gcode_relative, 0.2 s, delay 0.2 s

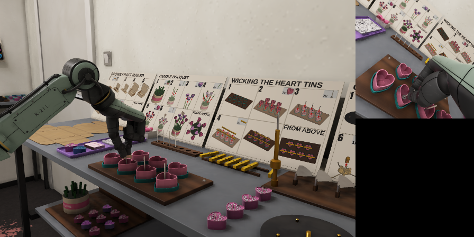R 458 -29 77, 6 0 -100, 100 0 6, 0, tips 20 43 149, 23 60 150, 8 53 78, -13 51 69. Base. Camera -26 -736 329, 68 71 -19, 72 -70 0

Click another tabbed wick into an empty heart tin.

G91 G1 X0.1 Y0.0 Z-3.1
